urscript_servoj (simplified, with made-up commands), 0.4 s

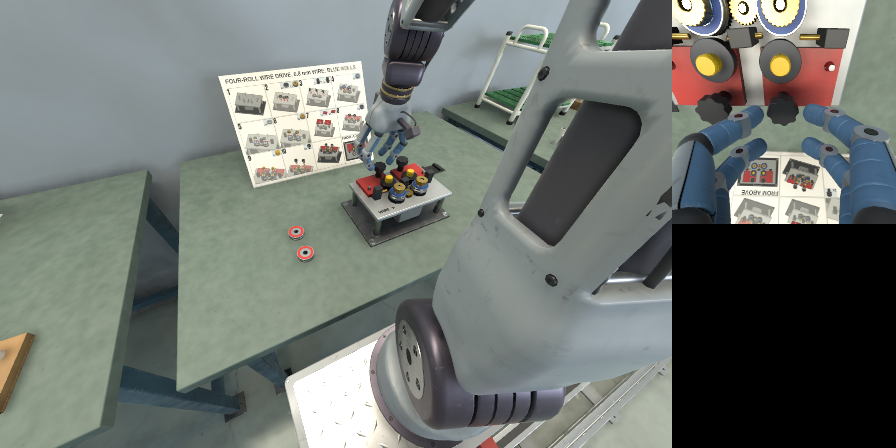R joints 21 4 122 5 45 -116, 729 -139 139, 17 0 -99, -4 100 0, 36, tips 18 -26 147, 18 26 146, -18 25 147, -18 -26 147. Torso joints 292. Base. Head -24 48. Camera 316 158 443, 61 -27 -74, -41 -91 0
servoj([0.3584, 0.0661, 2.1294, 0.0881, 0.7866, -2.0262])
rq_move(182)
set_thumb([0.018, -0.026, 0.147])
set_index([0.018, 0.026, 0.146])
set_middle([-0.018, 0.025, 0.147])
set_ring([-0.018, -0.026, 0.147])
set_torso([0.292])
set_base([0.000, 0.000, 0.0000])
set_head([-0.4205, 0.8363])

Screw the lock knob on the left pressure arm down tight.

servoj([0.3825, 0.0876, 2.1229, 0.1732, 0.8204, -2.5303])
set_ring([-0.018, -0.025, 0.147])
set_base([0.000, 0.000, 0.0001])
set_head([-0.4229, 0.8363])
